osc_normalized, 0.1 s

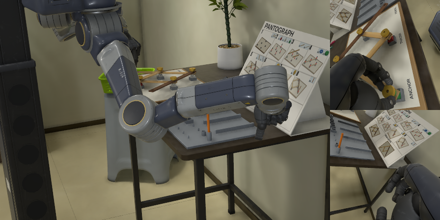R 360 -521 134, 6 30 -95, 70 67 26, 16, tips 18 25 107, 17 68 108, 6 43 74, -10 40 66, -22 39 60. L 439 521 66, -1 -1 -100, -19 98 -1, 16, tips 16 -31 124, 24 -62 125, 5 -61 125, -10 -43 56, -22 -42 50. Base. Camera -366 -1539 629, 40 86 -33, 90 -44 -6

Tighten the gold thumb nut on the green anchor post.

[0.000, 0.002, 0.001, 0.000, 0.000, 0.000, 0.66, 0.000, 0.000, 0.000, 0.000, 0.000, 0.000, 0.000, 0.000, 0.000, 0.000, 0.000, 0.000, 0.000, 0.000, 0.000, 0.000, 0.000, 0.000, 0.000, 0.000, 0.000, 0.98, -0.003, 0.021, 0.012, 0.000, 0.000, 0.000, 0.002, -0.008, 0.006, 0.000, 0.000, 0.000, 0.000, 0.000, 0.000, 0.000, 0.000, 0.000]
